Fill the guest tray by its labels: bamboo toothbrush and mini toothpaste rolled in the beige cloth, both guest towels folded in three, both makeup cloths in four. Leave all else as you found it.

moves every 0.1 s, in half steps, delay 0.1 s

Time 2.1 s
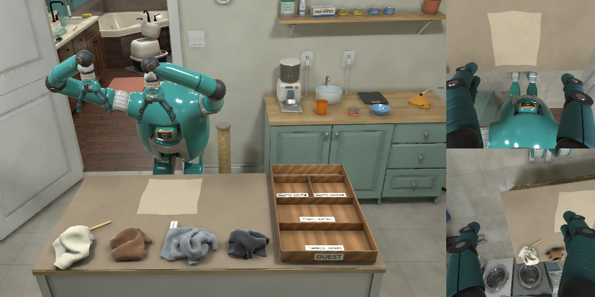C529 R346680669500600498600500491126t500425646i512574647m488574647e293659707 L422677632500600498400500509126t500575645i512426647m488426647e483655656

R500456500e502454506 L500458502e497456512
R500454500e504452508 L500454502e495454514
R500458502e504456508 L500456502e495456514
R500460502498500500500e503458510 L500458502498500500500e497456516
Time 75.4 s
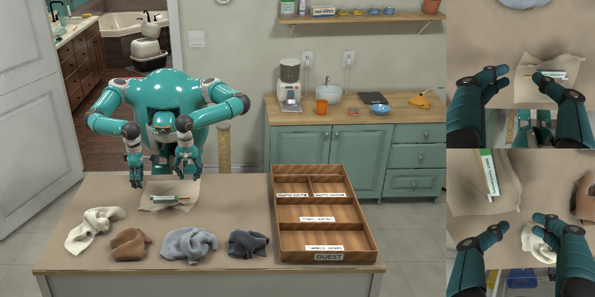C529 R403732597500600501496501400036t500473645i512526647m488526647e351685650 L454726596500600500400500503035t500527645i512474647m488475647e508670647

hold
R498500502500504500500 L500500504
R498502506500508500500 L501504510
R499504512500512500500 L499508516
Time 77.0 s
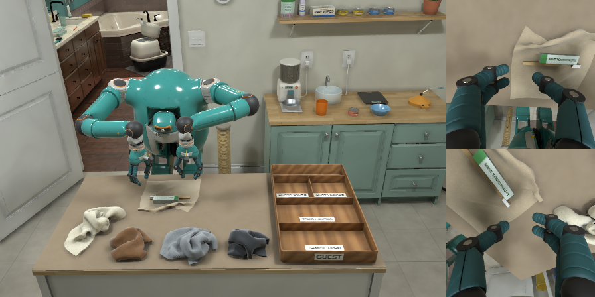C529 R402740615500600499441499419036t500473645i512526647m488526647e338694652 L453738617500600499400500500035t500527645i512474647m488475647e519674652

R501516534500530500500 L497522538
R501516534500530500500 L499522538
R501518534502528500500 L499522538
R503516534502528500500 L497520536e506500506
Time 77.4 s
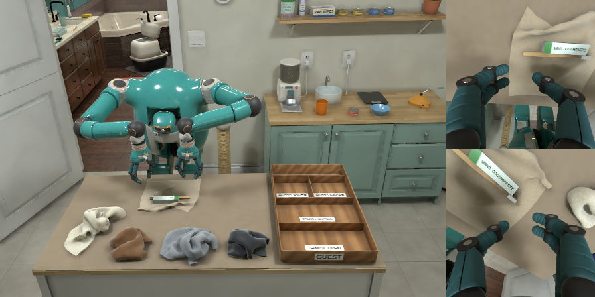C529 R402743622500600499426499432036t500473645i512526647m488526647e336697654 L452742624500600499400500500035t500527645i512474647m488475647e521676653

R503518534500528500500 L497520536
R503518536500528500500 L495520538
R503522544500532500500 L495524542
R505520546500534500500 L495520542
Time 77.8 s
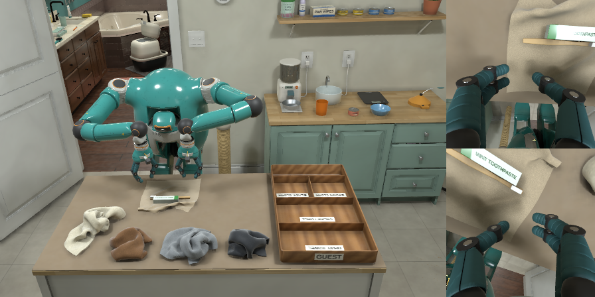C529 R403747631500600499412499453036t500473645i512526647m488526647e333702656 L451748634500600499400500500035t500527645i512474647m488475647e522677654

R508522550500536500500 L495522546
R510522551500536500500 L495524546
R508522552502536500500 L495524546
R508524548502534500500 L495524544
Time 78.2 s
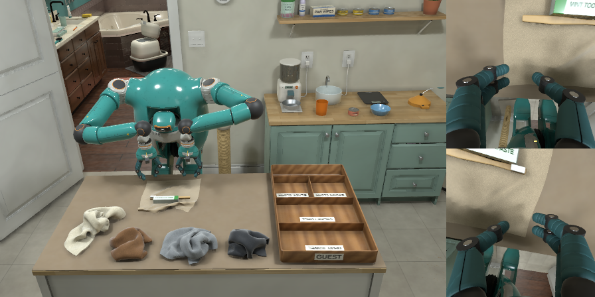C529 R404752642500600500402500479036t500473645i512526647m488526647e333708658 L450753644500600499400500500035t500527645i512474647m488475647e523680655

R509526543500528500500e511560517 L495524540
R507524538500524500500e527604536 L496524532
R502524528500518500500e529602542 L498522526
R501522516500510500500e521566533 L499520518
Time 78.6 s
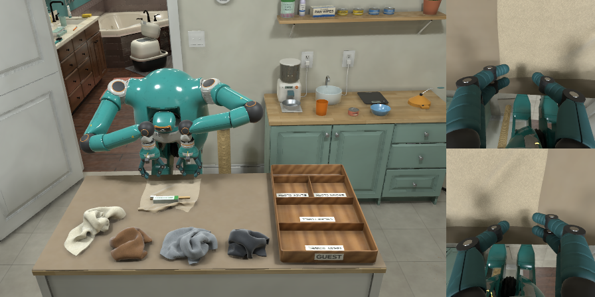C529 R406758650500600500400500497036t500473645i512526647m488526647e337726664 L449758652500600499400500500035t500527645i512474647m488475647e523684654

R501522510e509534519 L501520508
R500520506500502502500 L500520504
R500520504 L500522502e496508498
R500522504500500500500 L500522502
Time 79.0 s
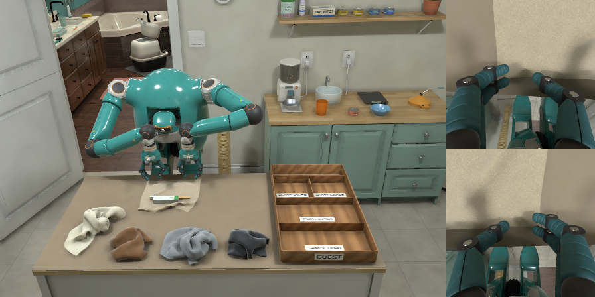C529 R406762652499600500400499500036t500473645i512526647m488526647e338730667 L449762653500600499400500500035t500527645i512474647m488475647e522686654

R500520502 L500518502
R500516502 L500516502
R500512502e494496498 L500512502
R500510502e492492497 L500508500
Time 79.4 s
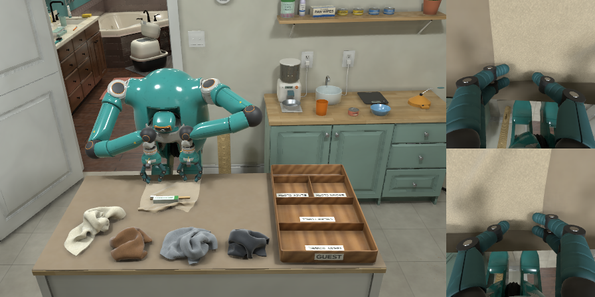C529 R406766653500600500400500499036t500473645i512526647m488526647e337732668 L449766654500600499400500500035t500527645i512474647m488475647e522689654

L500504500
hold
hold
hold
R500500502500498500500 L498500504
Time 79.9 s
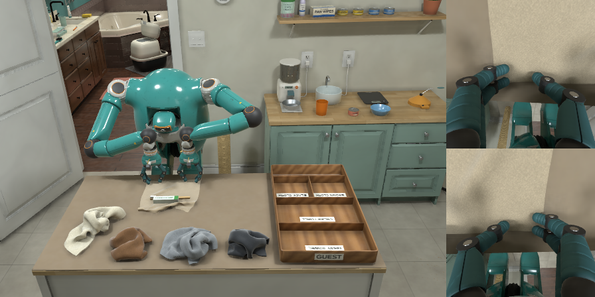C529 R406767653500600500400500499036t500473645i512526647m488526647e337731668 L449767654500600499400500500035t500527645i512474647m488475647e522689654

R499500508498494500500 L499500508
R499500512498492500500 L501500512
R499498514498490500500 L501500516
R499498518498488500500e494492496 L499498518
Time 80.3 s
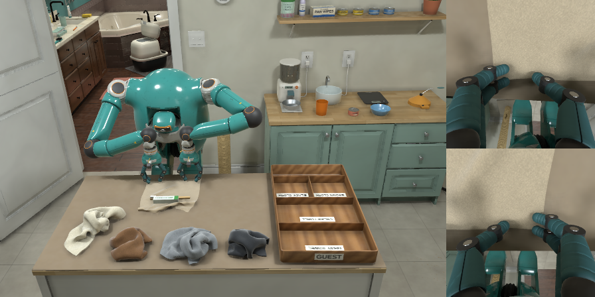C529 R406767655500600499400500494036t500473645i512526647m488526647e336731668 L449767656500600499400500500035t500527645i512474647m488475647e522689654

R498500520498488500500e491486493 L499498518
R499500518500488500500e491486493 L499500516
R499500518500488500500e494486494 L499500518
R499498518498490500500e496490496 L499498518
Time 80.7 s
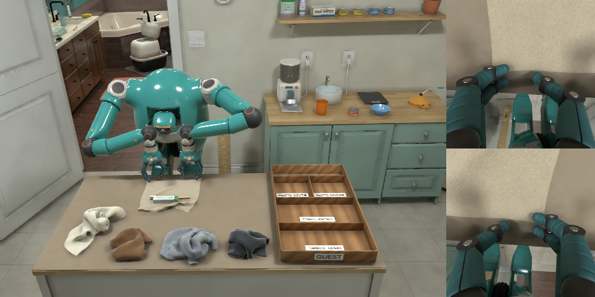C529 R406766659500600497401499484036t500473645i512526647m488526647e334728667 L449767660500600499400500500035t500527645i512474647m488475647e522690654

R499498516498492500500 L501500516
R499500512500492500500 L501500512
R501500508500494500500 L501498508
R500500506
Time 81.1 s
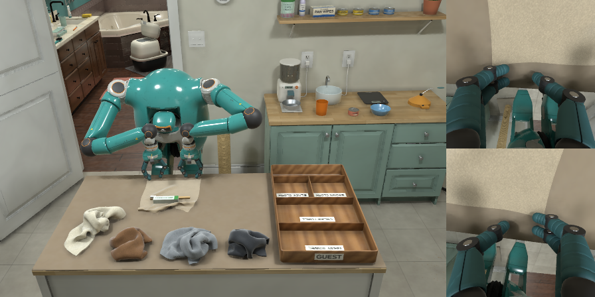C529 R405766662500600496402499479036t500473645i512526647m488526647e334728667 L449766663500600499400500500035t500527645i512474647m488475647e522690654

hold
hold
hold
R499498488 L499498490
R500496478 L500496478
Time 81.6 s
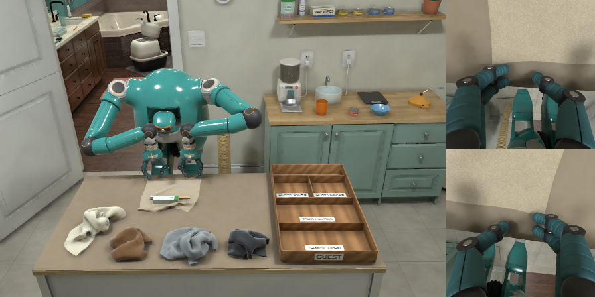C529 R405766662500600496402499479036t500473645i512526647m488526647e334728667 L449766663500600499400500500035t500527645i512474647m488475647e522690654

R500496470 L502496468
R500496468 L501496466
R500496472 L500496470500498500500
R500496480 L500498480
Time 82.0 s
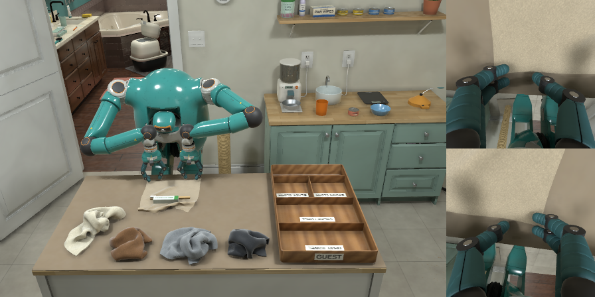C529 R405765656500600497402499479036t500473645i512526647m488526647e334726666 L449766657500600499400500500035t500527645i512474647m488475647e522689654

R499500490 L501502490
R500506498 L500504496
R500510500 L500508500
R500510500 L500508500
